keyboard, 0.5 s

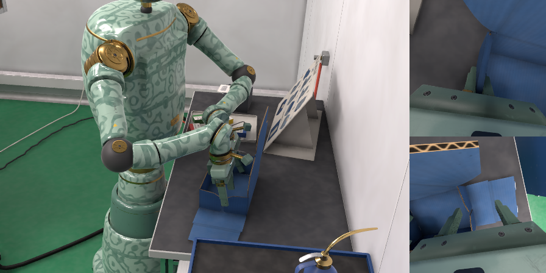R 97 956 1278, 19 98 -5, -25 0 -97, 76. L 160 1036 1541, 48 87 -14, -24 -2 -97, 9. Base. Camera 1912, 1 51 86, 100 -3 0

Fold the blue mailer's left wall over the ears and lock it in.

R> a35 f35 s30 i4 q1 j6 z16 L> d4 w38 x9
